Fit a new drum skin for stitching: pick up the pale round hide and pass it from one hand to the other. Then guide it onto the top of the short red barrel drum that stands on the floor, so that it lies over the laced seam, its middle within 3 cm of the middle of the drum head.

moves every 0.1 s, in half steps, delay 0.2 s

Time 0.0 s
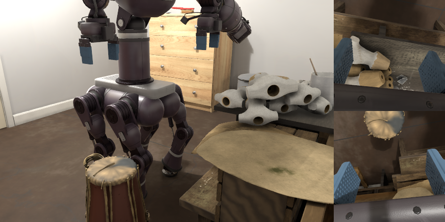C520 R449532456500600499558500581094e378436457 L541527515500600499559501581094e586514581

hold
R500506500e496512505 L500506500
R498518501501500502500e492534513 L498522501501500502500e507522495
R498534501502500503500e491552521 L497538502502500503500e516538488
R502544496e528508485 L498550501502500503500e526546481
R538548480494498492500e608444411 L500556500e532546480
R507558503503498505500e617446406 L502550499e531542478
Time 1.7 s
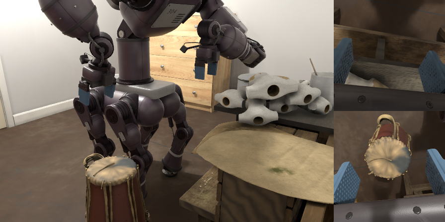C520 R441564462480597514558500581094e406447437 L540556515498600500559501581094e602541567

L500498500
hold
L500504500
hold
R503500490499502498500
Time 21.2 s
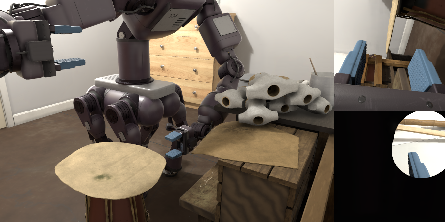C520 R457513382575499566499400499050e406505437 L502610465431503428502600503061e575559556

hold
hold
hold
hold
hold
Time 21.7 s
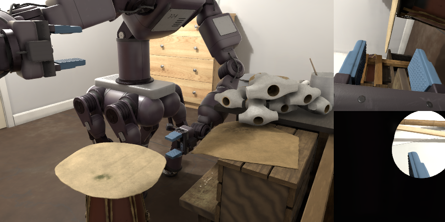C520 R457513382575499566499400499050e406505437 L502610465431503428502600503061e575559556

hold
hold
hold
hold
hold
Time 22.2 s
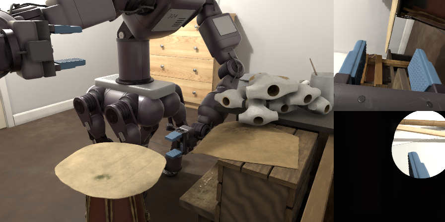C520 R457513382575499566499400499050e406505437 L502610465431503428502600503061e575559556

done
